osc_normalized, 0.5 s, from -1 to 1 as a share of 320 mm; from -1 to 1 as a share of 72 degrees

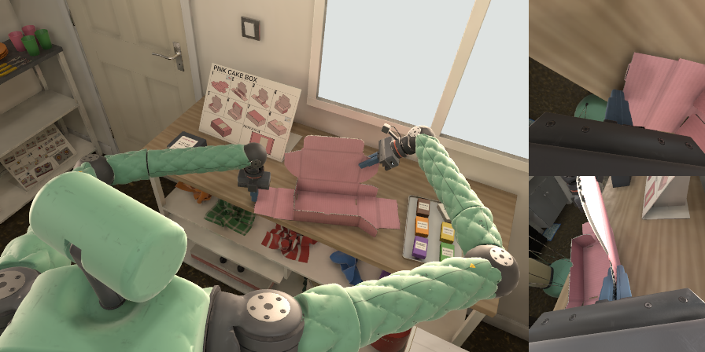R 824 -505 167, 6 77 -64, 100 -8 0, 3. L 760 -131 24, 0 2 -100, -4 -100 -2, 0. Base. Camera -230 -281 1136, 70 8 -71, 10 -99 -1

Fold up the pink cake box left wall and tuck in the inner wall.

[-0.001, 0.001, 0.003, 0.000, 0.000, 0.000, 1.00, -0.011, -0.139, 0.238, 0.000, 0.000, 0.000, 1.00, 0.000, 0.000, -0.001]
